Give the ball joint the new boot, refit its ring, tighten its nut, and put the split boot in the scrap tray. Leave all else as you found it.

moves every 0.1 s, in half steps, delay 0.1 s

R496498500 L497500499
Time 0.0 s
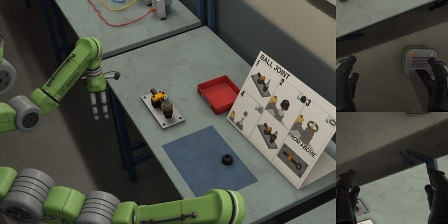C542 R509764392500600500491500600126t518426647i518574647m482574647r482426647e437724408 L412783579500600500509500400126t518574647i518426647m482426647r482574647e358747531

R496492500 L497494499
R496478500e500480500 L498480501e503482501
R496460500e500462500 L498462501e504464502
R496448500e500450500 L498450501e504452502
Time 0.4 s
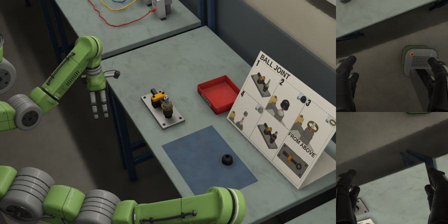C542 R510761392500600500491500600126t518426647i518574647m482574647r482426647e437723408 L412781579500600500509500400126t518574647i518426647m482426647r482574647e358745531

R494446502e503450501 L497448499e504454502
R496450500e503454501 L497452499e504458502
R496462500e500460500 L497462499e501460502
R496476500e498468501 L498476501e500470500
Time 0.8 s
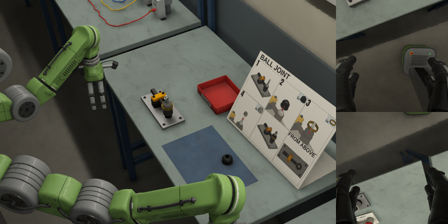C542 R509750392500600500491500600126t518426647i518574647m482574647r482426647e437711408 L412770579500600500509500400126t518574647i518426647m482426647r482574647e358733531

R496490500
hold
L497500499
hold
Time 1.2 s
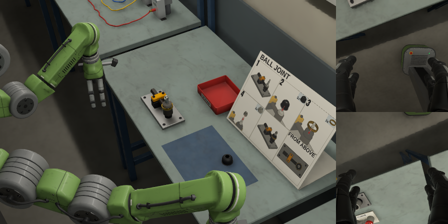C542 R509749392500600500491500600126t518426647i518574647m482574647r482426647e437709408 L412769579500600500509500400126t518574647i518426647m482426647r482574647e358732531

hold
B502500501
B507501505
B515501511
B524502517
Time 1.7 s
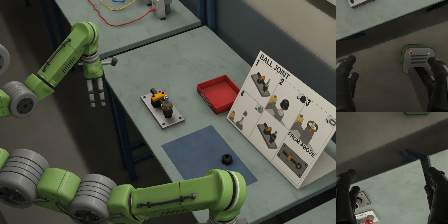C542 R510749393500600500491500600126t518426647i518574647m482574647r482426647e438709408 L412768579500600501509501400126t518574647i518426647m482426647r482574647e359732531

B532503523
B538504527
B544504531
B548505534
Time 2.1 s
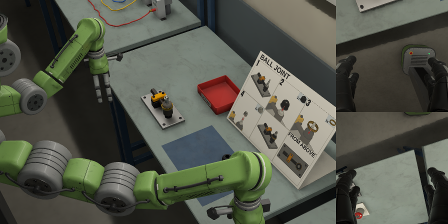C542 R530749409500600500483500599126t518426647i518574647m482574647r482426647e460709421 L419768587500600500517500401126t518574647i518426647m482426647r482574647e370732537

B551506537
B552506538
B553506538
B552506537
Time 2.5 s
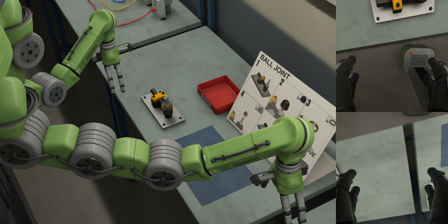C542 R554749432500600500474500597126t518426647i518574647m482574647r482426647e480709435 L427768599500600500526501403126t518574647i518426647m482426647r482574647e381732543

B550505536
B546505533
B541504530
B536503526
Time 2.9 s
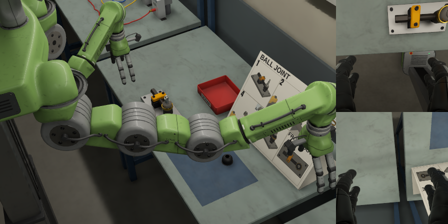C542 R578750460500600500464500593126t518426647i518574647m482574647r482426647e504709455 L434769613499600500536500407126t518574647i518426647m482426647r482574647e394732552

B528502520
B521502515
B512501509
hold
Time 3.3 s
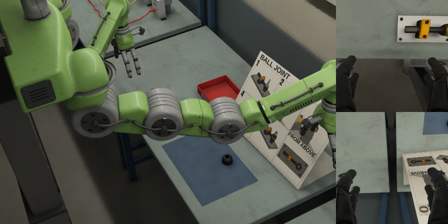C542 R591750478500600500458500591126t518426647i518574647m482574647r482426647e517709468 L437769621499600500542500409126t518574647i518426647m482426647r482574647e401732557

hold
hold
hold
hold
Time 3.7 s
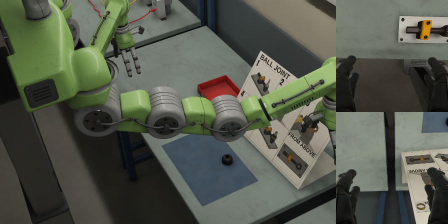C542 R591749479500600500458500591126t518426647i518574647m482574647r482426647e518709469 L436768622500600500542500409126t518574647i518426647m482426647r482574647e402732558

hold
hold
hold
hold
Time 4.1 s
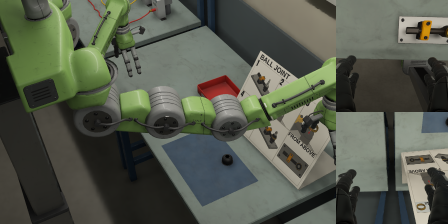C542 R592749480500600500458500591126t518426647i518574647m482574647r482426647e518709469 L437769622499600500542500409126t518574647i518426647m482426647r482574647e402732558

hold
hold
hold
hold
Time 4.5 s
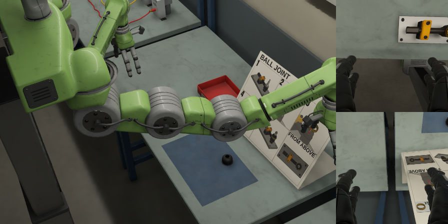C542 R591749479500600500458500591126t518426647i518574647m482574647r482426647e518709469 L437768622500600500542500409126t518574647i518426647m482426647r482574647e402732558

hold
hold
hold
hold
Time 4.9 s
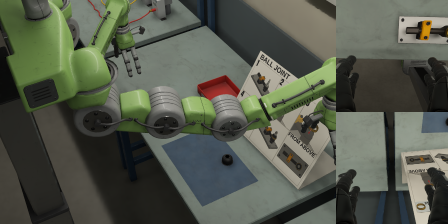C542 R592749479500600500458500591126t518426647i518574647m482574647r482426647e518709469 L437769622500600500542500409126t518574647i518426647m482426647r482574647e402732558

hold
R487500509500494500500t500501500i500499500m500499500r500501500 L499500503500508500500t500499500i500501500m500501500r500499500
R476504518500488500500t500505502i500492503m500492503r500508503 L500500507500516500500t500494502i500509503m500509503r500491503
R469508522500486500500t500524505i500464506m500464506r500536506 L500500512500520500500t500475505i500538506m500538506r500462506
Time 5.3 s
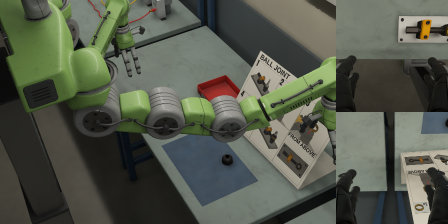C542 R590750480500600500455500589126t518427647i518573647m482573647r482427647e518710470 L437769622499600500539500408126t518573647i518427647m482427647r482573647e402732558

R466508524500484500500t500504499i500497499m500497499r500503499 L501500513500522500500t500496499i500503499m500503499r500497499
R461508528500482500500t500498497i500505496m500505496r500495496 L501500513500526500500t500502498i500495497m500495497r500505497
R457508530500480500500t500495496i500512495m500512495r500488495 L501500513500528500500t500500499i500500499m500500499r500500499
R449510535501476502500i500502498m500502498r500498498 L501500516500530500500t500503499i500495498m500495498r500505498
